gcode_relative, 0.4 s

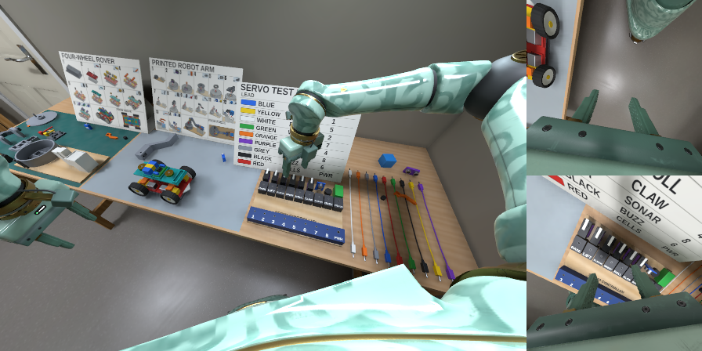R 448 -196 130, 0 1 -100, 28 -96 -1, 60. L 381 359 143, 0 0 -100, -91 41 0, 55. Base. Camera 133 -18 537, 60 -15 -78, -24 -97 0

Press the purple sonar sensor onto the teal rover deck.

T1 G91 G1 X-3.7 Y-104.6 Z-3.7 A-0.3 B0.1 C-11.5 S59.9
